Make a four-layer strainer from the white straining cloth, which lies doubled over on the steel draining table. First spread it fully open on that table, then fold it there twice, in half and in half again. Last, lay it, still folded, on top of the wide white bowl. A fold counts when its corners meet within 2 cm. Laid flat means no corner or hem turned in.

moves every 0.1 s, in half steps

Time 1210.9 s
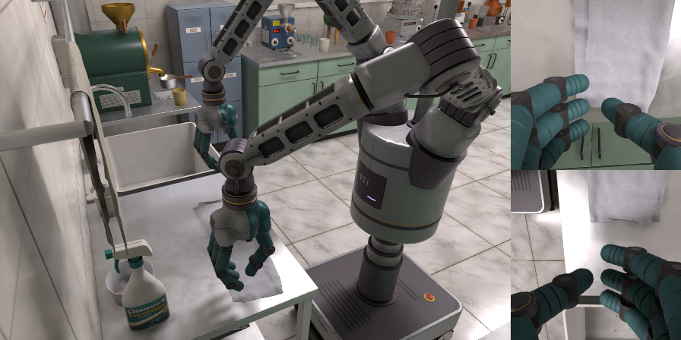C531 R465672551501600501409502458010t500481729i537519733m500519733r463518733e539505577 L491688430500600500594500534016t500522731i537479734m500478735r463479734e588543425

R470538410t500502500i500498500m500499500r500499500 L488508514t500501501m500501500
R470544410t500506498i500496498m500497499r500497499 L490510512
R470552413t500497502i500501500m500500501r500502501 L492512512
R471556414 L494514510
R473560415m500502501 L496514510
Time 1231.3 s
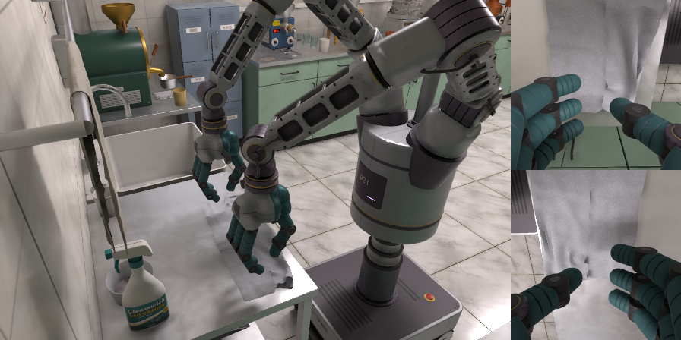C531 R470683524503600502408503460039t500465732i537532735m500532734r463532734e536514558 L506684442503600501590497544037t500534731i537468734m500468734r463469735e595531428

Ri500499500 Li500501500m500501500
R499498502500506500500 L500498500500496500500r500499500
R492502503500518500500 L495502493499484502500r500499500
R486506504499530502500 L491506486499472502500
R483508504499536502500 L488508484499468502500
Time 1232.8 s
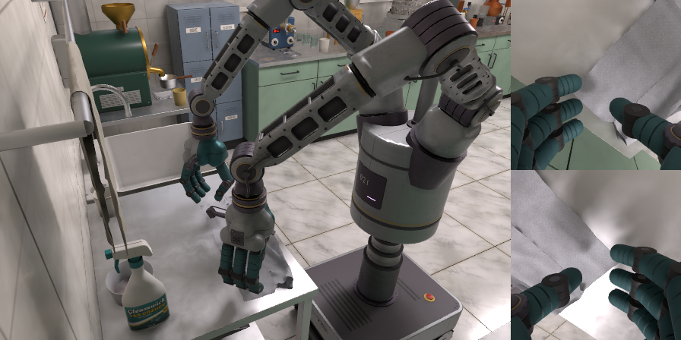C531 R459690525500600500408500538038t500465732i537532735m500532734r463532734e534522548 L497690432501600501538499592037t500534732i537468734m500468734r463468735e588536431

L500496500499496502500
R503496503500500500500
R503496503500500500500
hold
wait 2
R500498500 L499496502
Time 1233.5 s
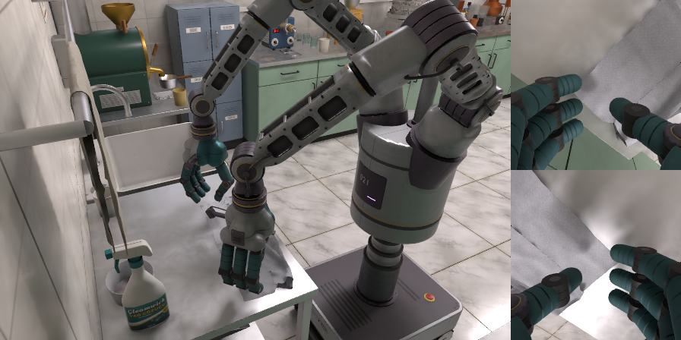C531 R459690525500600500408500538038t500465732i537532735m500532734r463532734e534522547 L497690431500600500538500592037t500534732i537468734m500468734r463468735e588535431

R497498500
hold
L502498501
R503496503
hold
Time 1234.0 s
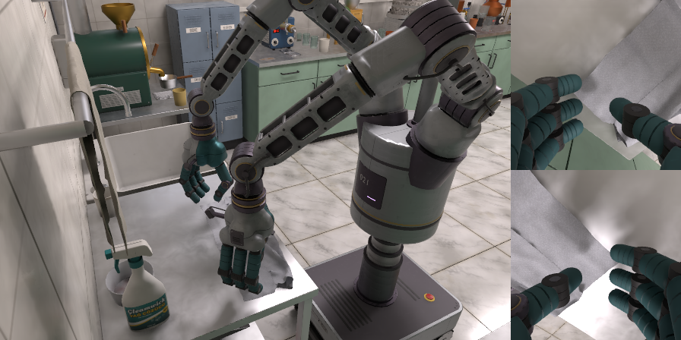C531 R458690525500600500408500538038t500465732i537532735m500532734r463532734e534523547 L497691431500600500538500592037t500534732i537468734m500468734r463468735e587535431

R502508501 L502508501
R503526500 L503524503
R504536501 L505534504
R502532501 L503534503
R502524501 L502526504
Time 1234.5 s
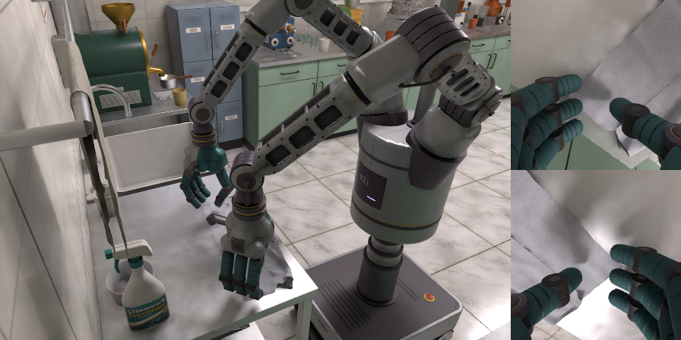C531 R459696525501600500408500538038t500465732i537532735m500532734r463532734e532527546 L497697432501600500538500592037t500534732i537468734m500468734r463468735e585539431

R503518500 L502518504
R504516501 L503514503
R502516501 L502514501
R500512503 L502512501e492522493
R500508503 L502510501
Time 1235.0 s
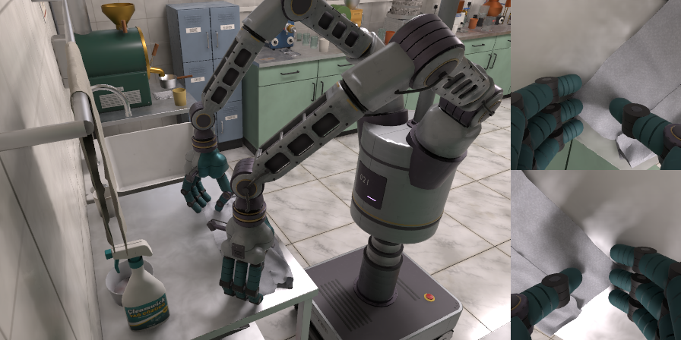C531 R459701525500600500408500538038t500465732i537532735m500531734r463532734e530530545 L497701432500600500538500592037t500534731i537468734m500469734r463468735e583542430

R502508501
hold
Rm500501501 Lm500499501
hold
Rt500501500i500498500m500500501r500499500 Lt500500501i500501500m500500501r500501500
Rt500505500i500495500m500496500r500495500 Lt500497500i500504500m500504500r500505500
hold
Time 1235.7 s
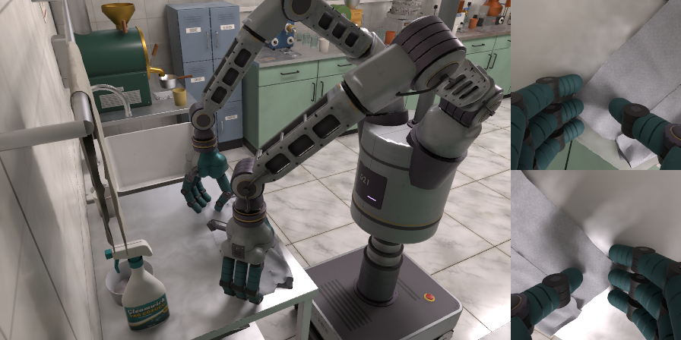C531 R459701525500600500408500538033t500468732i537529735m500529734r463529734e530530546 L497701432500600501538499592033t500533731i537471734m500471734r463471734e583542430

R503508503i500495500m500496500r500495500 Lt500496500i500504500m500504500r500505500
Rt500504501i500495500m500497501r500495500 L503510500t500497501i500504500m500503501r500505500
R503508503t500504501i500495500m500497501r500495500 Lt500497501i500504500m500503501r500505500
Ri500495500m500497501r500495500 Lt500497501i500504500m500503501r500505500
Rt500504500i500495500m500496500r500495500 Lt500497500i500504500m500504500r500505500
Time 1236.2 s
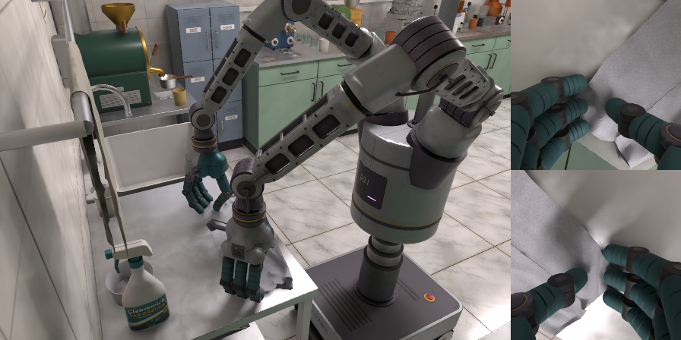C531 R459701525500600499408501538021t500474732i537522734m500523734r463522734e529530546 L497701432500600501538499592023t500528731i537476734m500477734r463478734e583543430

Rt500504500i500495500m500496500r500495500 Lt500496500i500504500m500504500r500505500
Rt500504500i500495500m500496500r500495500 Li500504500m500504500r500505500
Rt500504501i500495500m500497501r500495500 Lt500497501i500504500m500503501r500505500
Rt500503501i500495500m500497501r500495500 Lt500498501i500504500m500503501r500505500
Rt500503501i500495500m500497501r500495500 Lt500498501i500504500m500503501r500505500
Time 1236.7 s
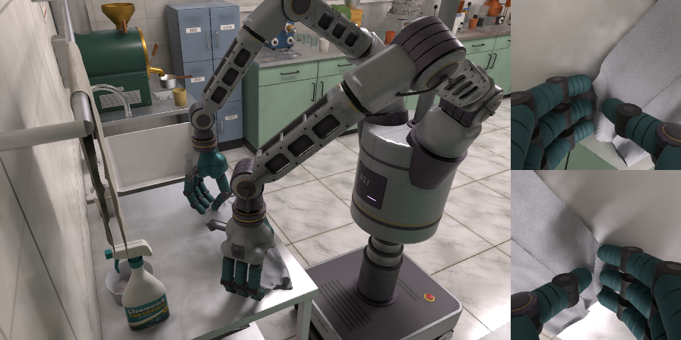C531 R459701525500600499408501538009t500480731i537515734m500517734r463515735e529530546 L497702432500600501538499592011t500523731i537482734m500483734r463485734e583542430

Rt500504500i500495500m500496500r500495500 Lt500497501i500504500m500504500r500505500
Ri500495500m500496500r500495500 Lt500497501i500504500m500504500r500505500
Rt500504501i500495500m500496501r500495500 Lt500502501i500504500m500504500r500505500
Rt500498501i500495500m500497501r500495500 Li500504500m500503501r500505500
Ri500495500m500496501r500495500 Li500504500m500504501r500505500
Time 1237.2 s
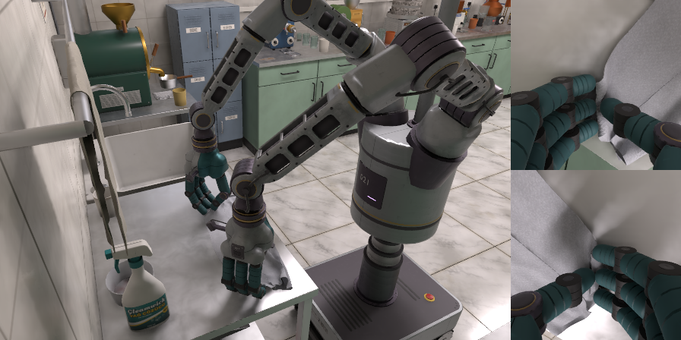C531 R459701525500600499408501538000t500484731i537507735m500510734r463507735e529530546 L497702432500600501538499592004t500521731i537488734m500489734r463493735e583543430

Rm500496500 Li500504500m500504501
Rm500496501 Li500504500m500504500
Rt500500501m500501500 Li500505500m500504500
Rt500504499i500498499m500500499r500498499 Li500505500
Rt500508497i500496498m500498498r500496498 Lt500498500i500500499m500501500r500502500
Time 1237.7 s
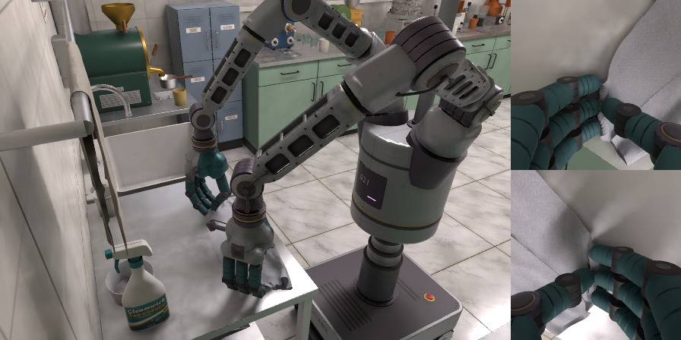C531 R459701525500600499408501538000t500484731i537504734m500508734r463504734e529530546 L497701432500600501538499592000t500522731i537494734m500494734r463495735e583542430

Rt500508497i500496498r500496498 Lt500494499i500501499m500502499r500503499
Lt500491497i500502498m500504498r500505498
R503506503 L506510502
R506506502 L507510504
R507506501 L506510505
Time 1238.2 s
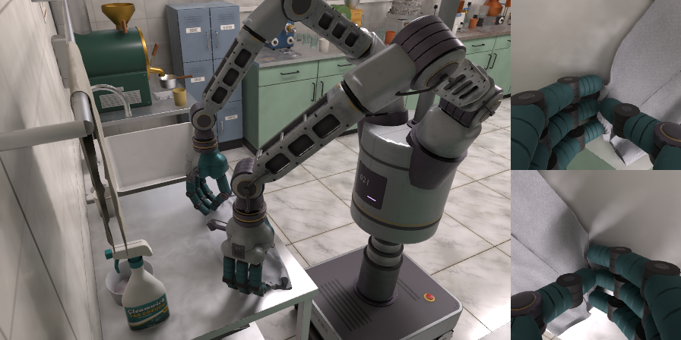C531 R459701525500600499408500538000t500486730i537501733m500509733r463501733e530530545 L497702432500600501538500592000t500520730i537496732m500492734r463500733e584542430

R510506501 L508510507
R510506501 L508510509
R510506501 L508510509
R510506501 L508510509
R511506499 L508510509
